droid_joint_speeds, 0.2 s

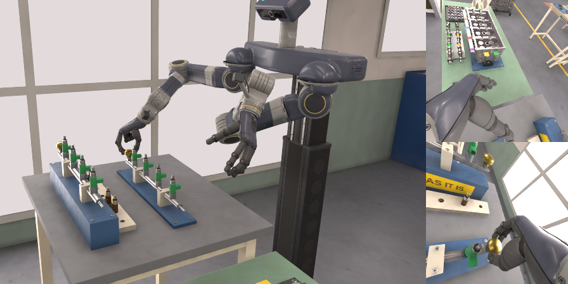R joints 64 87 -104 106 46 -74 90, 495 -329 98, 0 1 -100, 80 -60 -1, 29, tips 15 25 124, 23 69 125, 6 69 125, -10 42 56, -22 42 51. L joints -46 67 56 124 -62 -97 49, 475 267 273, 66 -31 -68, -6 -93 36, 96, tips 15 12 123, 21 -106 124, 4 -106 125, -13 -107 122, -28 -104 102. Torso joints 638. Base. Camera 1065 1145 647, -52 -80 -31, -85 53 4

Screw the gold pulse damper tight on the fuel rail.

[-0.78, -0.20, 0.23, -0.56, 0.24, -1.49, 1.70, 0.86, 0.000, 0.000, 0.000, 0.000, 0.000, 0.000, 0.000, 0.000, 0.000, 0.000, 0.000, 0.000, 0.000, 0.000, 0.000, -0.01, 0.00, 0.00, 0.00, 0.00, 0.00, 0.01, 0.00, 0.000, 0.000, 0.000, 0.000, 0.000, 0.000, 0.000, 0.000, 0.000, 0.000, 0.000, 0.000, 0.000, 0.000, 0.000, 0.000, 0.000, 0.000, 0.00]
